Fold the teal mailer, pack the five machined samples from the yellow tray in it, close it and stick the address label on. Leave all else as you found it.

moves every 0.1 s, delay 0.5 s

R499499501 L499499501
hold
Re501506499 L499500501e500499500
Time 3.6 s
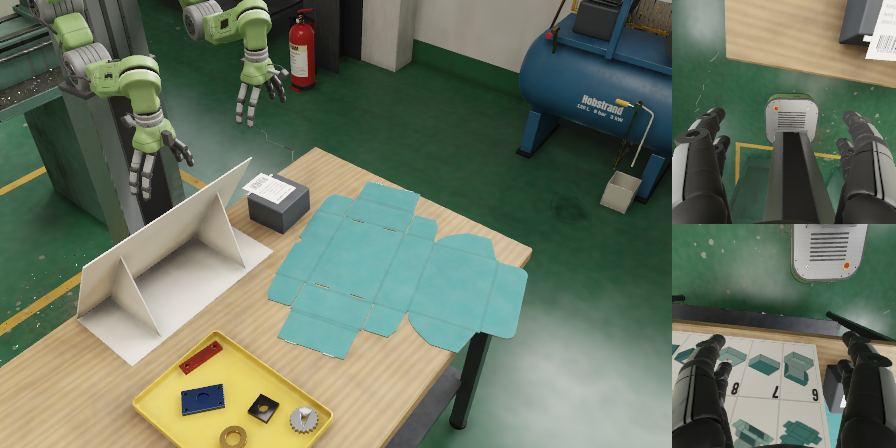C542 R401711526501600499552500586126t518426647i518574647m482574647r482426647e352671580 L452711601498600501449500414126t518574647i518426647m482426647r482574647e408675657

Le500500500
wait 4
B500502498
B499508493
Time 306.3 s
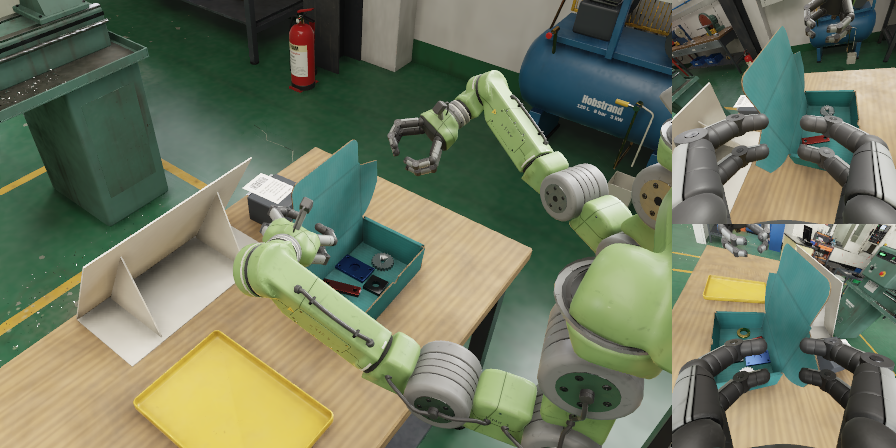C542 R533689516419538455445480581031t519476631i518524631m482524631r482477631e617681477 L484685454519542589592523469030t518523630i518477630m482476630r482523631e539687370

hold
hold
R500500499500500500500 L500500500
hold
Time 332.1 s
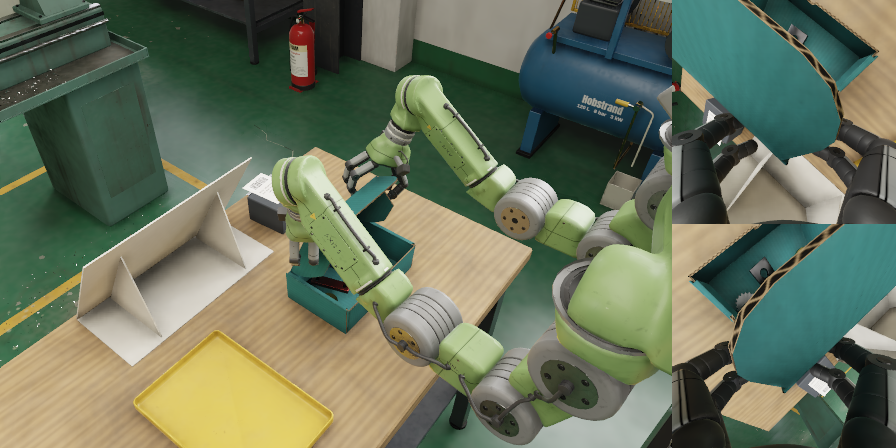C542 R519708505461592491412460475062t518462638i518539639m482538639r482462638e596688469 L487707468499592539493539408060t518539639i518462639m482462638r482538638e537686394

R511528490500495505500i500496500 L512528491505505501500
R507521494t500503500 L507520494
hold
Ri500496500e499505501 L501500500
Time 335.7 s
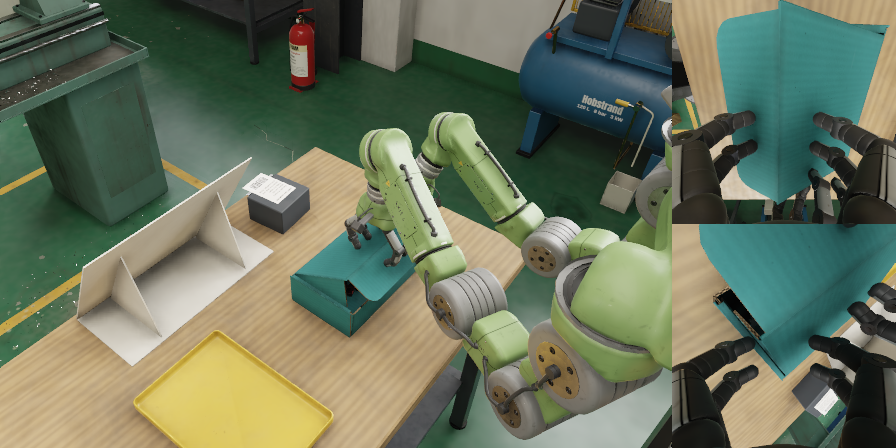C542 R531722497452587487420450465057t518462638i518536638m482538639r482462638e611705460 L525717468500600502423499563060t518538639i518462639m482462638r482538638e555683404

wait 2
R501480512497506499500t500503495i500495493m500495493r500505493
R498465525494513498500t500505493
R482469531493522498500t500504495i500496494m500496494r500505494 Lm500501500
R463488527492528498500t500502498i500496497m500496497r500505497
R450504521493530499500t500501499i500496499m500496499r500505499
R446512517495530500500i500496499m500496499
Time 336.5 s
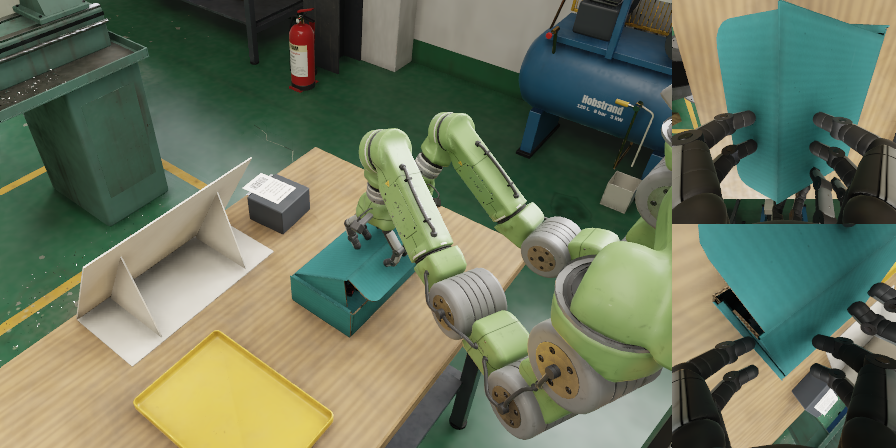C542 R531722497452587486420450466059t518463638i518537638m482537639r482462638e610704461 L525717468500600502423499563060t518538639i518462639m482462639r482538638e555683404

R447519509496530501500t500502499i500495500m500494500r500505500 Lm500502500
R448521500496531501500t500503500i500495500r500505500
R450525489496530501500t500504500i500495500m500495500r500505500
R454528481496527501500t500504500i500495500m500495500r500505500
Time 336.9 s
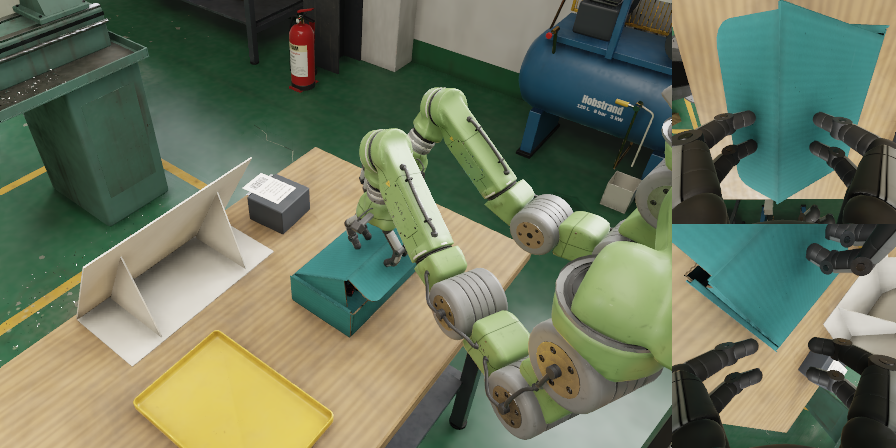C542 R521712509451587492413451499047t518467632i518531631m482531631r482470631e600694469 L525717468500600502423499563060t518538639i518462639m482461639r482538638e555683404

R464540477497521501500t500505500i500495500m500494500r500505500
R476547478498514501500t500505500i500495500m500495500r500505500
R490539485499507501500t500505500i500495500m500495500r500505500 Lm500502500
R499521492t500504500i500495500m500495500r500505500
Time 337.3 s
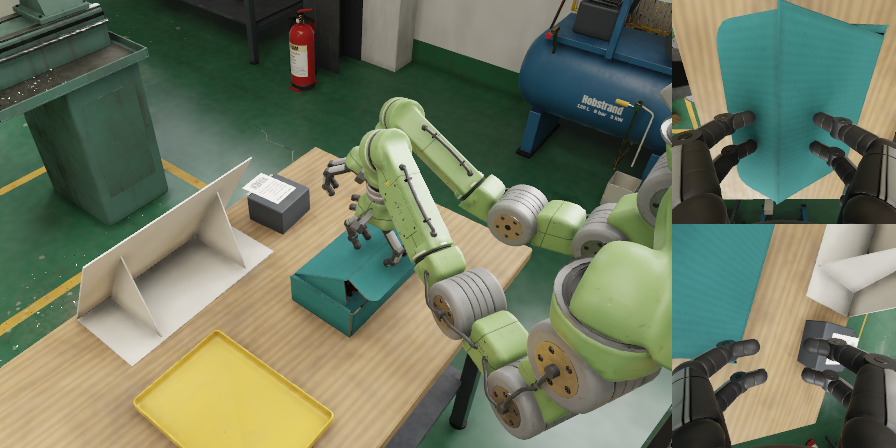C542 R499720513452588505420454539039t518470631i518525631m482525631r482475631e588691467 L525717468500600502423499563060t518538639i518462639m482461639r482538638e555683404

R504515495501501501500t500504500i500495500m500495500r500505501 Lm500503500
Rt500503500i500495500m500495500r500505500
Rt500504500i500495500m500494500r500505500
R503513496t500504500i500495500m500494500r500505500
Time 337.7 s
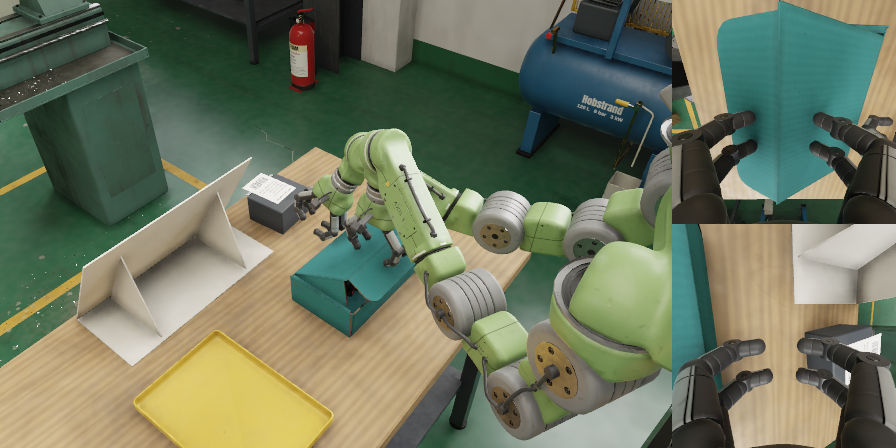C542 R485735506454588513433456560028t518476631i518520631m482519631r482483630e583692462 L525717468500600502423499563060t518538639i518462639m482461639r482538638e555683404

Rt500504500i500495500m500494500r500505500
Rt500504500i500495500m500494500r500505500
Rt500503501i500495500 L500501499503500503500
Rt500504500i500495499m500497499e504505497 L502504498508501509500e510525488
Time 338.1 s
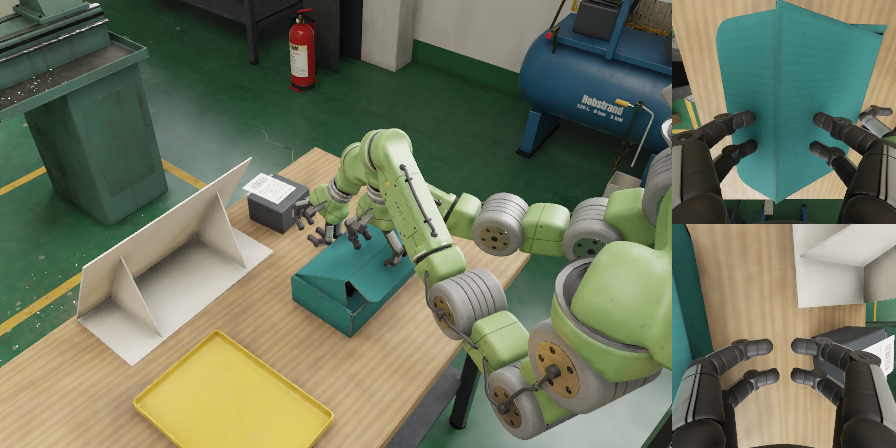C542 R485737505455588512434457562014t518483631i518514631m482513631r482489631e583692462 L525717468500600502423499563060t518538639i518462639m482462639r482538638e555683404

Rt500504500i500497500r500503499e502501498 L501507498511501513500m500504499e514533484
Rt500501499i500498499m500496498r500504498 L498509500510500513500
Rt500503497i500493496m500492495r500508495 L494508503508500510500
Rt500505496i500489493m500488493r500512493 L493508505505500507500
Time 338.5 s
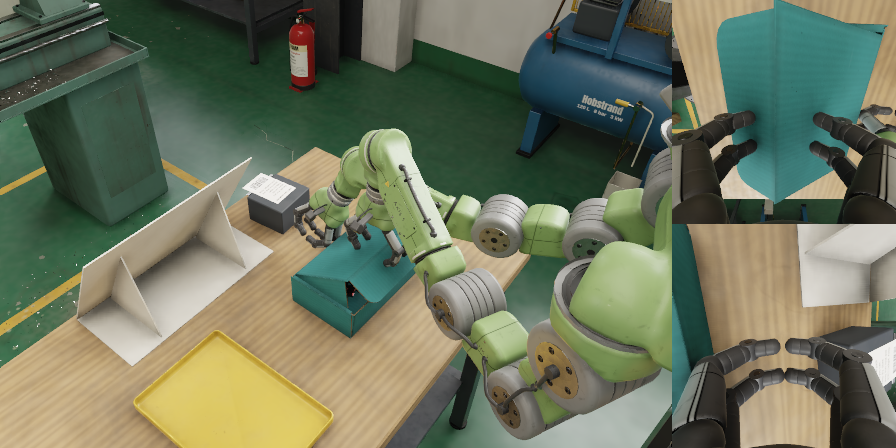C542 R485740505455588513434457562002t518490630i518508631m482507632r482493631e584694461 L525717468500600502423499563060t518538639i518462639m482461639r482538638e556684403

Rt500506496i500488493m500487492r500513492 L493507505503500504500i500503500m500505500
L493507505m500506500
Rt500505496 L493506505500500500500i500506500m500508500
Rt500505496r500512493 L494506503500499500500i500509500m500511500
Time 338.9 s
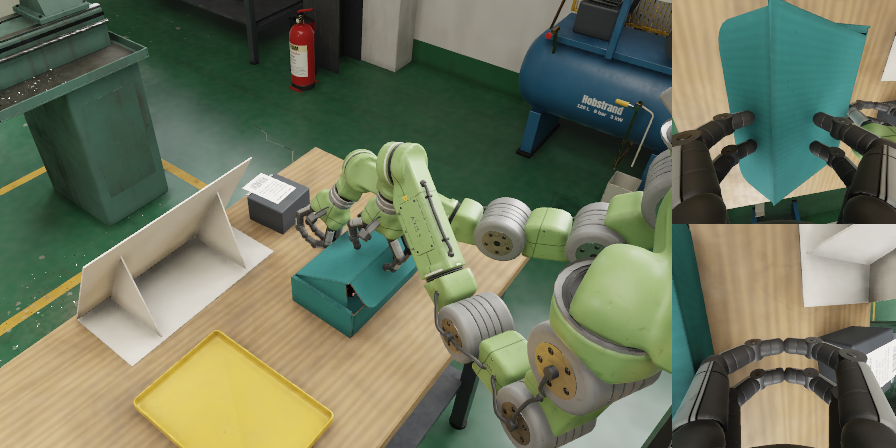C542 R486740505454588514435456561000t518494631i518506631m482506632r482494632e584694461 L525720469485598515425479563061t518538639i518461638m482461639r482538638e560695398

Ri500488493 Li500512501m500514500
L497504501i500514500m500516500
Li500515500m500517500
L497502501500500500500i500517500m500518499
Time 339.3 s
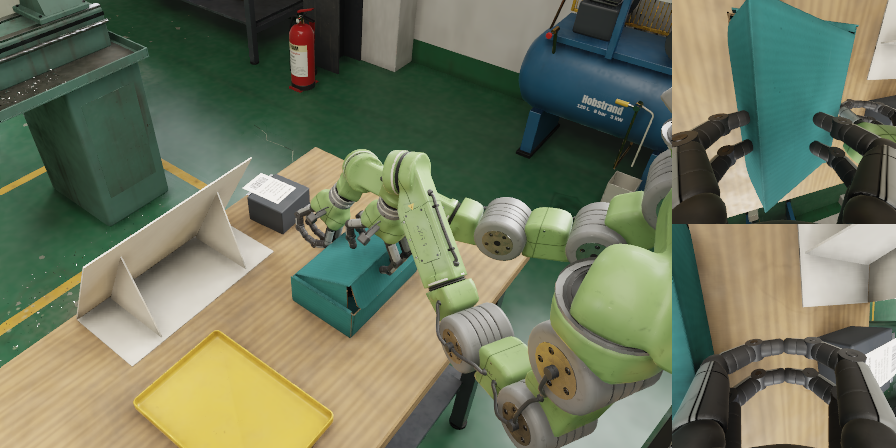C542 R486740505454587514435455561000t518495630i518506631m482506631r482495631e584694461 L522722471482597518426474562067t518538639i518455638m482456638r482538638e560697399

L497500501498499498500i500518500m500519499
L497497501497499497500i500518499m500520499
L497493501497499496500i500518499m500519498
L497493500498499497500i500517498m500518498
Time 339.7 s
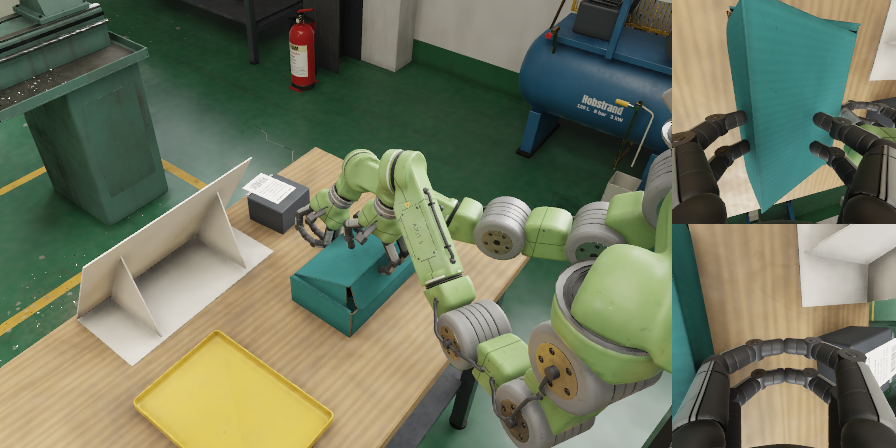C542 R486740505454587514435456561000t518495630i518506631m482506631r482494631e584694461 L522722471483597518426475562067t518538639i518454638m482455638r482538638e559697399

Li500514498
L499500499500500500500
Li500505499m500507499
Li500503500m500504499
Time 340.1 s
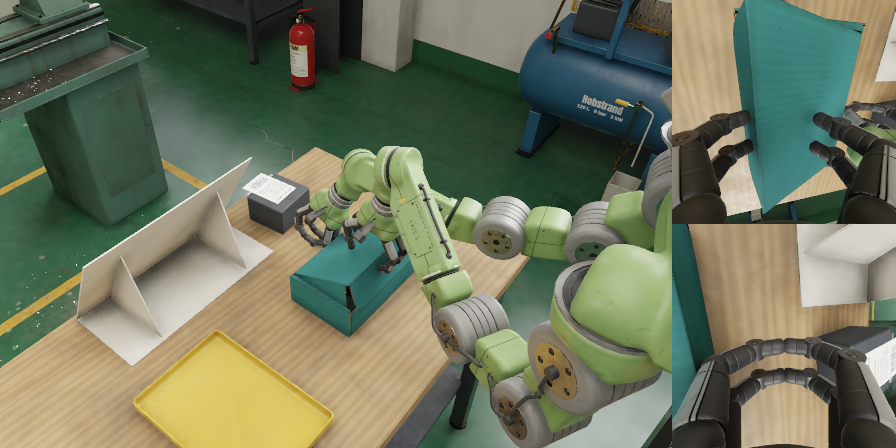C542 R485740505454588514435456562000t518495631i518506631m482506631r482494631e584694461 L522721471487598513425481563062t518538639i518459639m482460639r482538638e557692402

L499500499i500501500m500502500
L499504499498500498500i500500501m500501500e497494502
Re502507499 L499510498495500494500i500499500m500499500e493485505
L500514497i500498500m500499500
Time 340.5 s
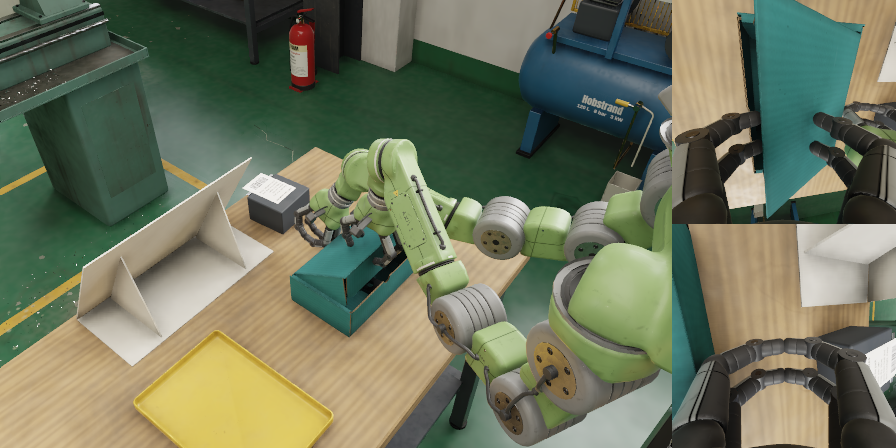C542 R485740505454588514435456562000t518495631i518506631m482506631r482494631e584694461 L522720471490599512424485563052t518538639i518470638m482470638r482538638e557690402

L503516495501500502500i500499500m500499501
L505513494506500508500t500499499i500499500
L508517493508500510500m500500501
L507515494507500508500t500499500i500500501
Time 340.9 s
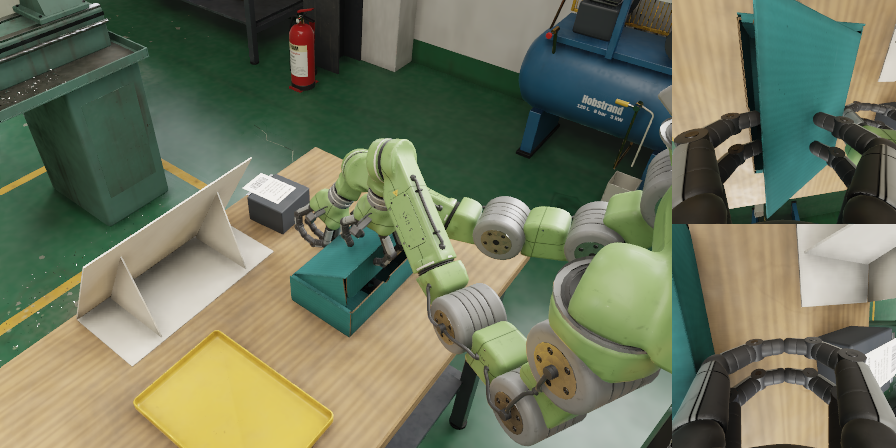C542 R485740505454588514435456562000t518495631i518506631m482506631r482494631e584694461 L522720471492599510424488564054t518538639i518468638m482468638r482538638e556687403

Lt500500501m500501500
Li500501500r500498500
Lr500498500
L500502499i500502499m500502499r500498500
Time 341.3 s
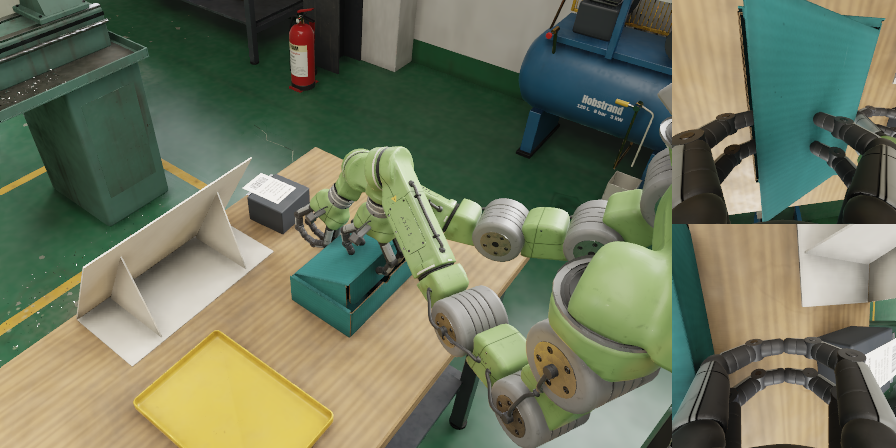C542 R486740505454588514435456562000t518495631i518506631m482506631r482494631e584695461 L523726470489599512424483563058t518538638i518463638m482464639r482539639e560695398

R502493501 L501501498498500498500r500498500
R503481506 L501501498495500494500
R503470511 L502501497492499491500r500497500
R504468513t500506496 L503502497491499490500
R511466517 L503504497491500489500i500499500m500499500
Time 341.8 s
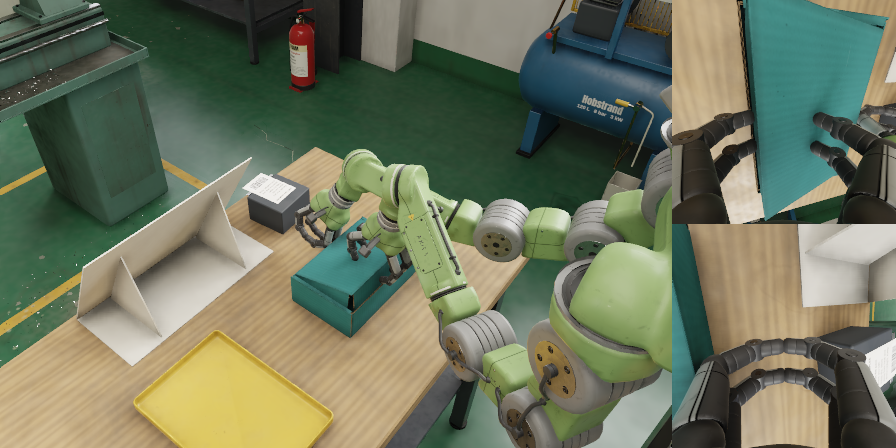C542 R486740505454588514435456561000t518494630i518505631m482506631r482494631e584695461 L524729469483597517425476562060t518538639i518461639m482462639r482539639e561699395

R524461524 L502506498490500487500t500499499r500497500
R536463527498499501500 L502506497491500489500r500497500
R543471524496498504500e510497511 L502505498494500493500e491484509
R547479521493498505500e525508516 L502505498497500496500e495491505
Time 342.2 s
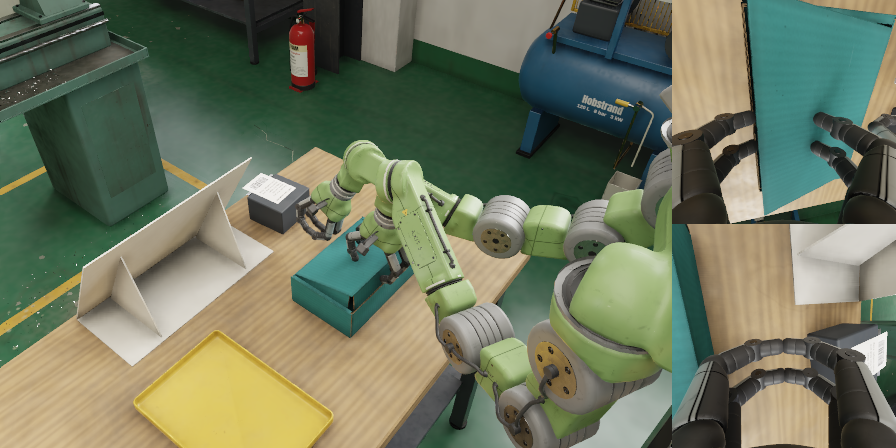C542 R486732508454587514435455561000t518494630i518505631m482506631r482494631e583692463 L525729469491599510423487563059t518538639i518463638m482463638r482539639e559693399

R548482521493498506500e528507517 L502505498498500497500
R538487516494498505500 L502506497498500497500
R519492508 Lr500501500
Lt500500501r500502500
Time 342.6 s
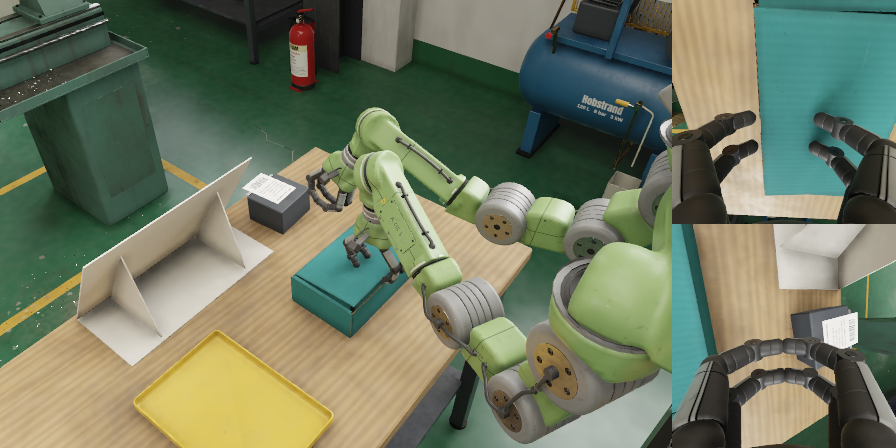C542 R497718518452587513435455561000t518494630i518505631m482506631r482494631e589690469 L526731468506600498423507563060t518538638i518462638m482463638r482537639e554685404

hold
Lr500503500
hold
R504499499500498501500t500508495i500486491m500486491r500514491 L501497498t500498499i500503496m500503496r500499496
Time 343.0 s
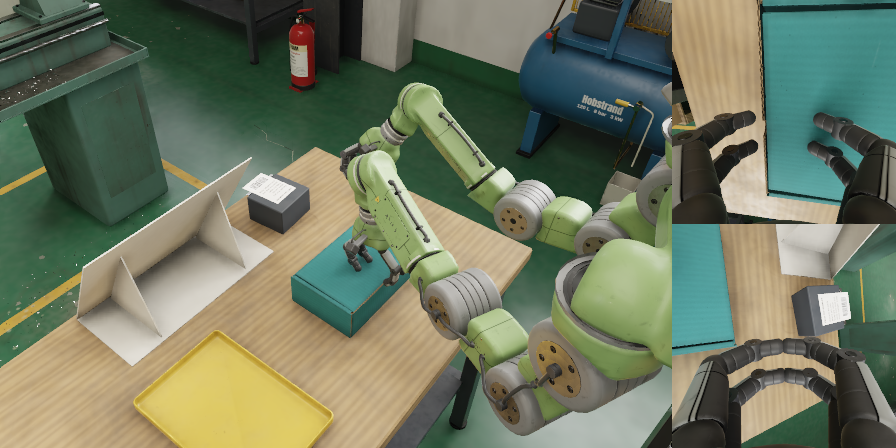C542 R513711525445584505437455563000t518494630i518505631m482506631r482494631e599692473 L526732467511599494423512563059t518538638i518462638m482463638r482536639e553683405

R519496498501491505500t500512491i500480485m500479485r500521485 L501475495499496500500t500495493i500505493m500505493r500495493
R536493497502484510500t500514489i500478482m500477482r500523482 L499451491499491501500i500505493r500495493
R546493496504480513500m500477482 L493445482501482503500i500505496m500504496r500495496
R548496496505479515500i500477482 L484455473502474505500i500505498m500504498r500495498
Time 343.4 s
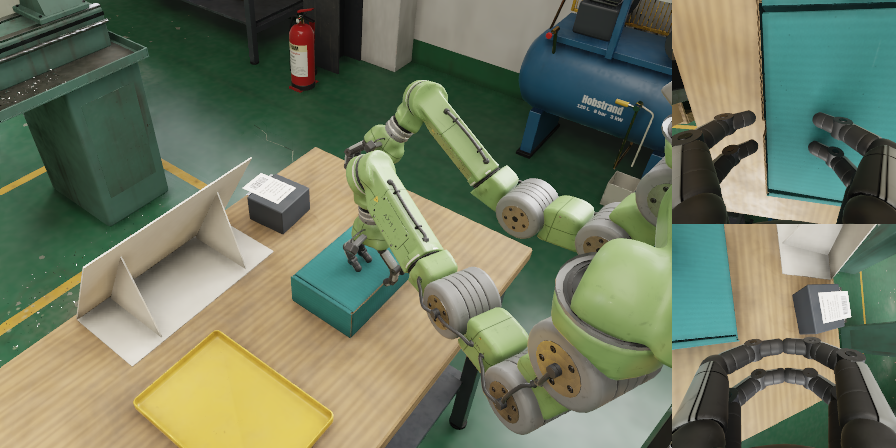C542 R513711525446584504436456563000t518494630i518505631m482506631r482494631e598692473 L526732468510599495423511563059t518537638i518462638m482463638r482537638e553683405

R546499496505480516500 L472472467504469507500t500499499m500504499r500495499
R545501497505481516500 L462485466506467508500t500498500i500505500m500505500r500495500
R544502498506482516500e517508501 L456492466509466508500t500497500i500505500m500505500r500495500e494518474
R545502498507482517500e515503501 L454492467510467509500t500496500i500505500m500505500r500495500e493524477
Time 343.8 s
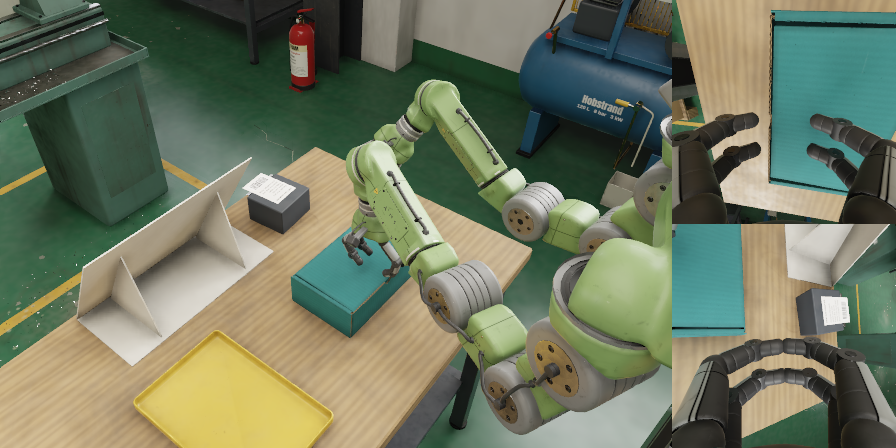C542 R522709525438579497432449553000t518494630i518505631m482505631r482495630e608697473 L526720466510599495418511556049t518533632i518468631m482468632r482533631e554673402

R546504498508483519500e515501499 L455494467511468508500i500505500m500505500r500495500e493528479
R546505498509485520500e515499498 L458495467513468507500t500494500i500505500m500505500r500495500e493526479
R546507498509487520500 L458496468515468506500i500505500m500505500r500495500
R545507497509488521500 L457496469516469505500t500495500i500505500m500505500r500495500
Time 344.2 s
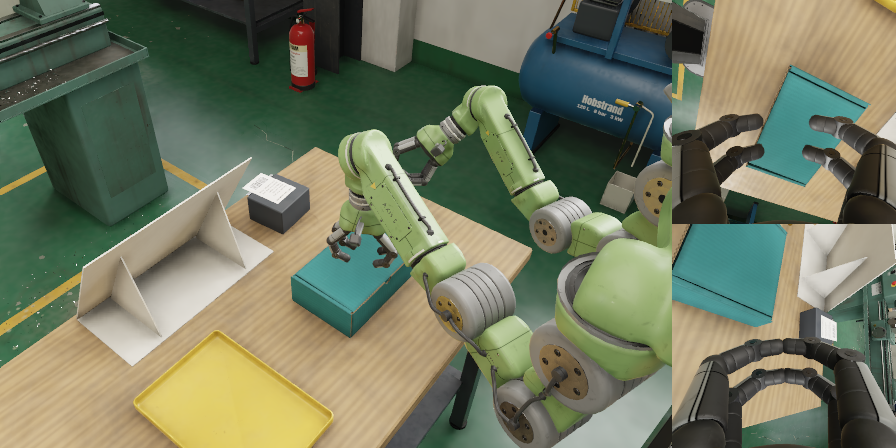C542 R541709523425564484434430529000t518494630i518505631m482505631r482495630e621703471 L514710454500600505401499516042t518531631i518473630m482473631r482527630e553674390

R545510497509488521500 L455498470517469503500t500496500i500505500m500505500r500495500
R542510498509490520500 L458501472516472502500t500496500i500505500m500505500r500495500
R527506499507494513500 L473501482511482502500t500496500i500505500m500505500r500495500
R511502499503497505500 L490500492t500495500i500505500m500505500r500495500
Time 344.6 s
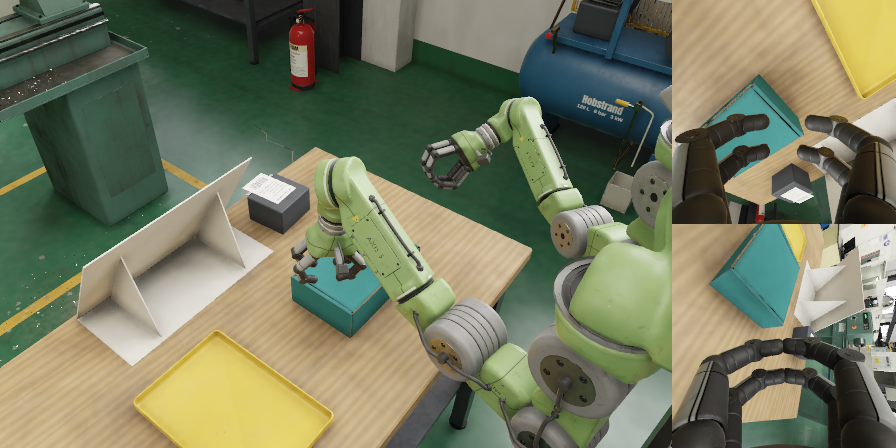C542 R559710523416546473451413507000t518494630i518505631m482505631r482495630e632705469 L495708442484597519405491470030t518526631i518479630m482479630r482521630e550684381

Lt500495500i500505500m500505500r500495500
Lt500495500i500505500m500505500r500495500
Lt500495500i500505500m500505500r500495500
Lt500495499i500505500m500505500r500495500
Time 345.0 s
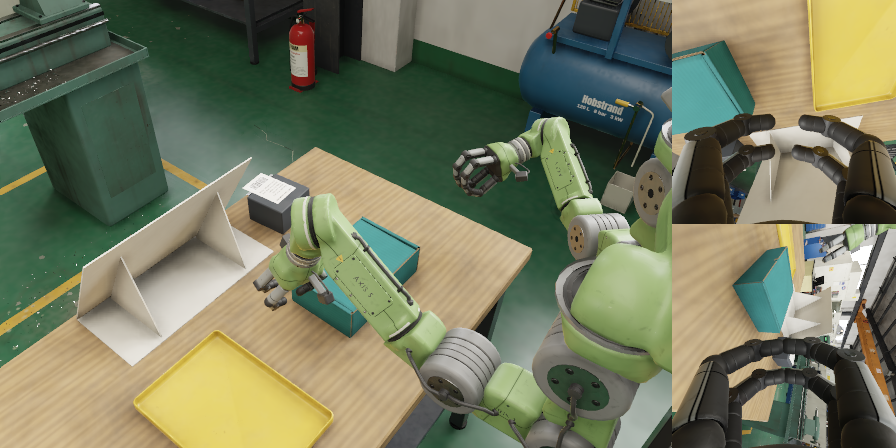C542 R577714522410525465477403490000t518494630i518505631m482505631r482495630e638708469 L476707432471591531426499433019t518520631i518485630m482485630r482515630e548689374

Lt500495499i500504500m500505500r500495500
Lt500495500i500503500r500497500 B500498500
Lt500496500 B500492500
Lt500495500 B500484500
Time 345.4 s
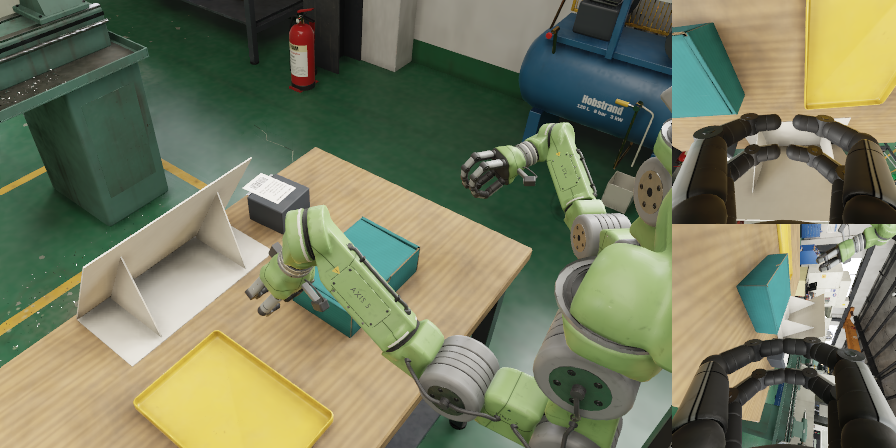C542 R578714522410524464478403489000t518494630i518505631m482505631r482495630e638707469 L475707431469590532428499431007t518514631i518491630m482490631r482509630e548690374

Lt500497498i500506497m500507496r500493496 B501474500
Lt500492494i500515490m500516490r500484490 B501466500
Lt500487489i500522483m500522483r500477483 B501457500
Lt500486489i500522482m500524481r500476481 B500451500
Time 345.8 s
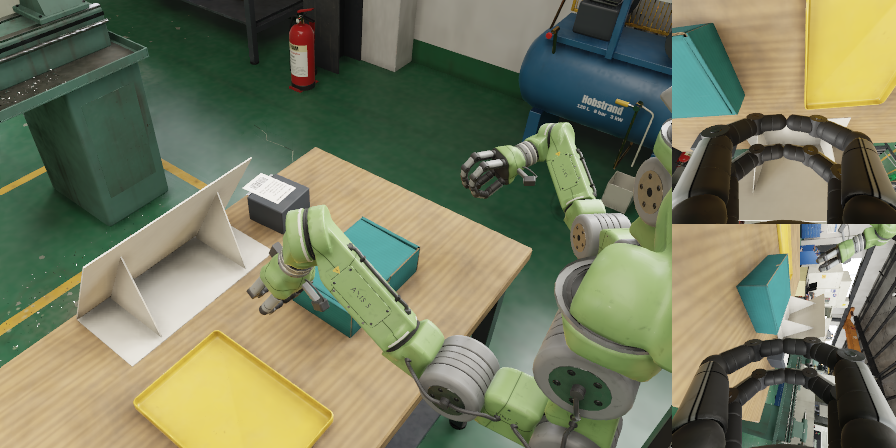C542 R578714522410524464478403488000t518494630i518505631m482505631r482495630e639707470 L475707431469590532427499431000t518508631i518495631m482493632r482506632e549690375

Lm500523482r500477482 B501445500
Li500522483 B501441500
B501437499
B501435499
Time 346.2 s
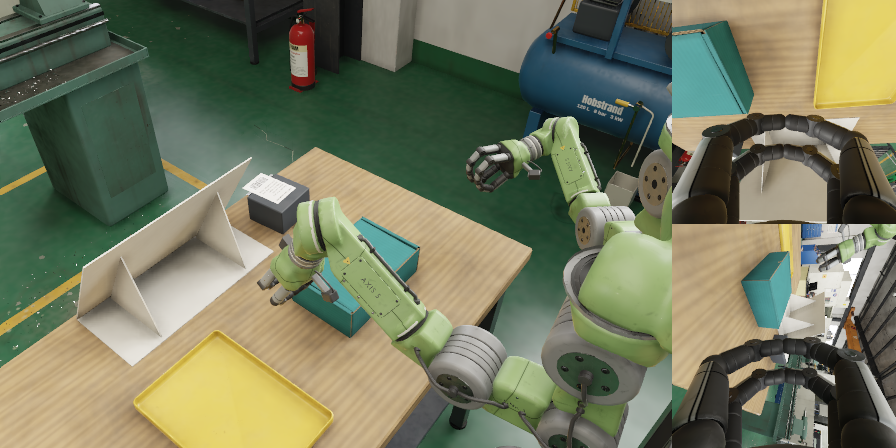C542 R585714531410525464478403488000t518494630i518505631m482505631r482495630e647707480 L482707440469590532427500431000t518507630i518496631m482494631r482506631e557690385

B501434500
B501434500
B501436500
B501439500
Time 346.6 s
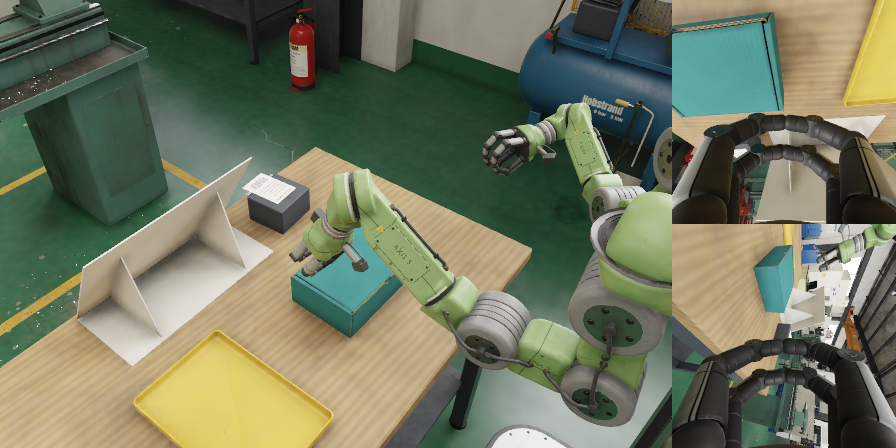C542 R599714549410524464478403488000t518494630i518505631m482505631r482495630e661707499 L496707459469590532427499431000t518506630i518496630m482495631r482505630e571690404

B501443500
B501448500
B501455500
B500463500
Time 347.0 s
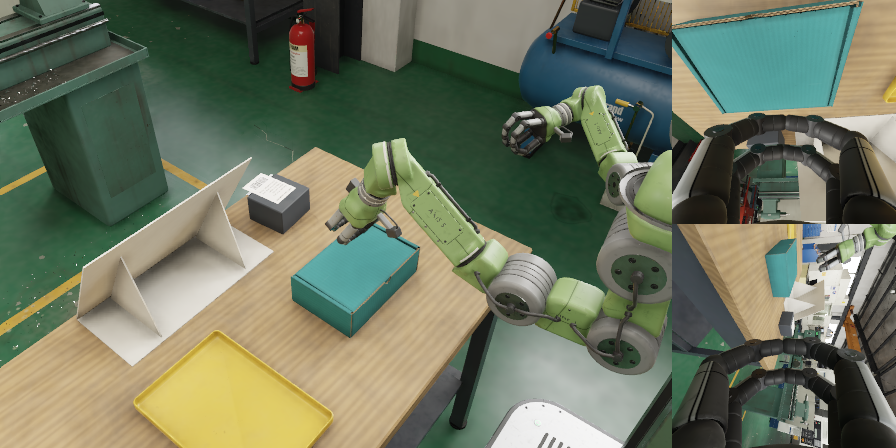C542 R616714571410524464478403489000t518494630i518505631m482505631r482495630e678707521 L513707481469590532427499431000t518506630i518496630m482495631r482505630e588690426

B500471499
B500479499
B500488500
L499500498 B500495502
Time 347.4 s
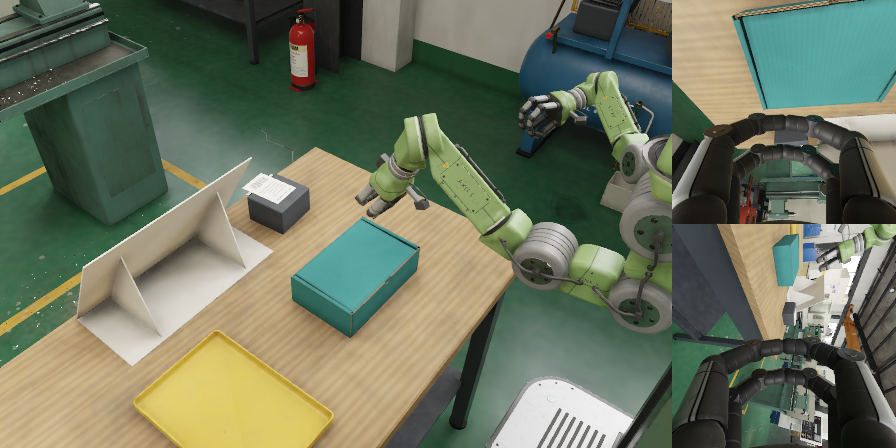C542 R630714590410524464478403489000t518494630i518505631m482505631r482495630e691707538 L527707499469590532427499431000t518506630i518496630m482495631r482505630e601690443

B500496506
B501493512
B501488520
B501484528
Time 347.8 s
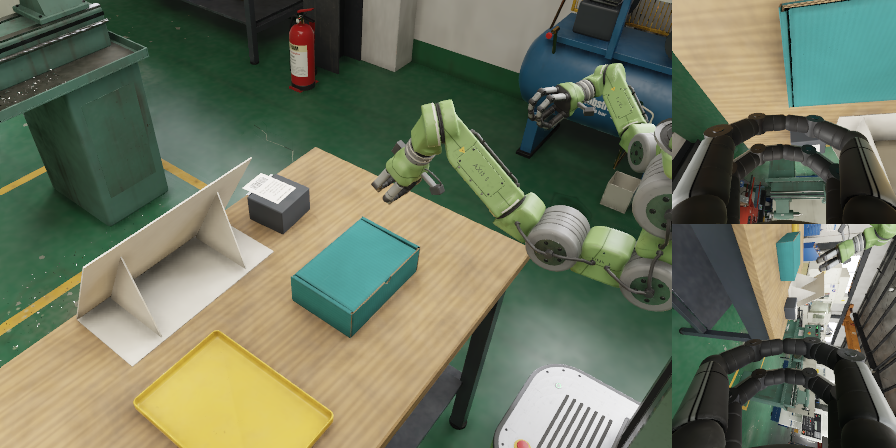C542 R637714598410524464478403489000t518494630i518505631m482505631r482495630e697707545 L534707508469590532427499431000t518506630i518496630m482495631r482505630e607690450

B500480535
B501476541
B501472548
B502468554
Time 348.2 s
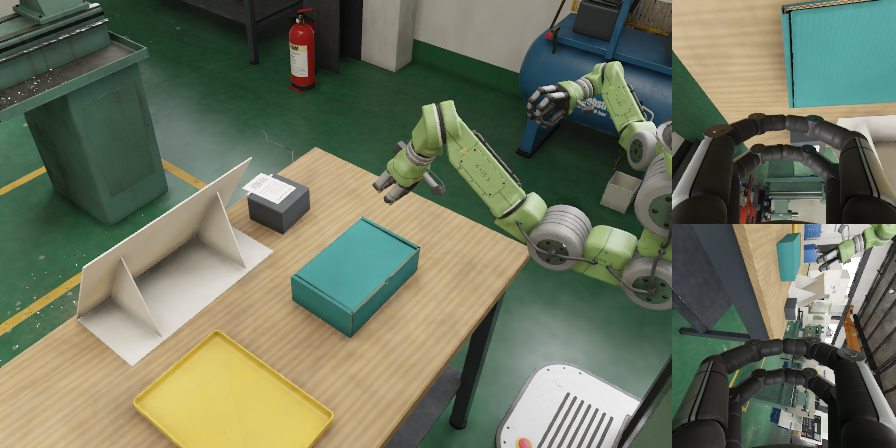C542 R634713598411525462478403488000t518494630i518505631m482505631r482495630e695707548 L533707505469590531429500430000t518506630i518496630m482495631r482505630e608690450

B502465560
B503462566
B503459570
B504456574
